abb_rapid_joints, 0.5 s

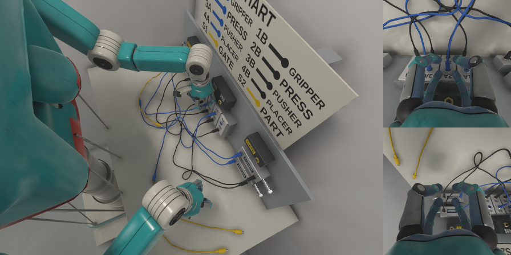R joints -10 22 -16 132 10 -91 -22, 334 -280 160, 44 1 -90, 63 71 31, 30, tips 0 -22 123, 22 0 123, 0 22 123, -22 0 123. L joints 39 -7 -24 70 8 -96 -8, 498 33 155, 17 -3 -98, -70 70 -14, 33, tips 0 23 123, 23 0 123, 0 -23 123, -23 0 123. Torso joints 682. Base. Camera 237 -331 764, 26 40 -88, 91 -40 9
T_ROB_R: MoveAbsJ [-9.9,22.3,-16.0,132.0,9.6,-90.7,-21.5], vmax, fine, tool0;
T_ROB_R: g_MoveTo 30.1;
T_ROB_R: Set_thumb [0.0,-21.5,122.7];
T_ROB_R: Set_index [21.6,0.0,122.9];
T_ROB_R: Set_middle [0.0,22.0,123.4];
T_ROB_R: Set_ring [-22.3,0.0,122.7];
T_ROB_L: MoveAbsJ [39.1,-6.9,-24.0,69.5,8.2,-95.6,-7.9], vmax, fine, tool0;
T_ROB_L: g_MoveTo 32.7;
T_ROB_L: Set_thumb [0.0,23.3,123.4];
T_ROB_L: Set_index [22.7,0.0,122.9];
T_ROB_L: Set_middle [0.0,-22.8,123.1];
T_ROB_L: Set_ring [-23.4,0.0,123.3];
Set_torso [681.6];
Set_base [0.0,0.0,0.0];

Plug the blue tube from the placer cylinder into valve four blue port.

T_ROB_R: MoveAbsJ [-9.9,22.3,-16.0,132.0,9.5,-90.7,-21.5], vmax, fine, tool0;
T_ROB_R: g_MoveTo 30.3;
T_ROB_R: Set_thumb [0.0,-21.8,122.5];
T_ROB_R: Set_index [21.7,0.0,122.9];
T_ROB_R: Set_middle [0.0,22.0,123.6];
T_ROB_R: Set_ring [-22.3,0.0,122.6];
T_ROB_L: MoveAbsJ [25.8,0.0,-29.1,101.2,13.1,-100.1,-18.8], vmax, fine, tool0;
T_ROB_L: g_MoveTo 33.2;
T_ROB_L: Set_thumb [0.0,23.0,123.3];
T_ROB_L: Set_index [22.7,0.0,122.8];
T_ROB_L: Set_middle [0.0,-23.1,123.5];
T_ROB_L: Set_ring [-22.3,0.0,123.3];
Set_base [0.1,0.0,0.0];
